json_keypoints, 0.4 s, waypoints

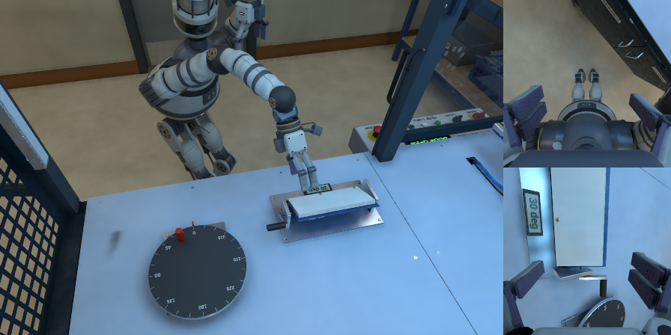R 640 -293 146, 48 -26 -84, 60 -60 53, 120. L 281 -2 308, 0 0 -100, 0 -100 0, 120. Camera 834 -853 850, -36 56 -75, 84 54 0
{"right": {"points": [582.0, -262.0, 246.3, 597.7, -251.6, 108.7, 681.5, -335.2, 182.9]}, "left": {"points": [280.8, -2.0, 427.6, 281.0, -72.0, 307.6, 280.9, 68.0, 307.6]}}

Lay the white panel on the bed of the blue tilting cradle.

{"right": {"points": [579.1, -259.2, 257.9, 594.0, -248.8, 120.3, 678.1, -332.5, 193.9]}, "left": {"points": [281.1, -2.1, 427.5, 281.3, -72.2, 307.6, 281.2, 67.8, 307.5]}}
